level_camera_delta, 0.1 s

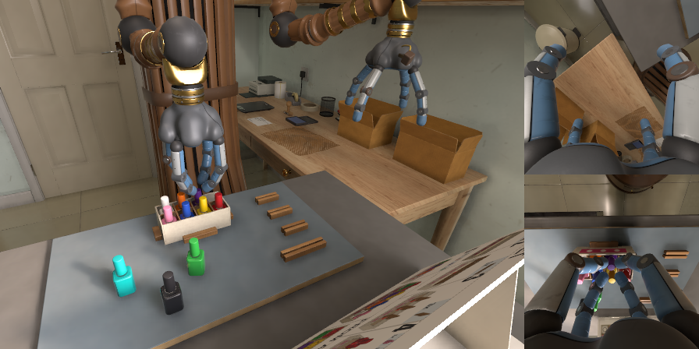R -136 333 555, 0 100 0, 95 0 -31, 25, tips 0 -22 179, 22 0 178, 0 22 179, -22 0 179. L 335 227 793, 0 100 -1, -79 -1 -61, 195, tips 0 110 179, 110 0 179, 0 -110 179, -110 0 179. Camera 445, 1 49 87, 100 -2 0

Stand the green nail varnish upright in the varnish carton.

R501488493500501500507t500497500i504500500m500504500r497500500 L500500500
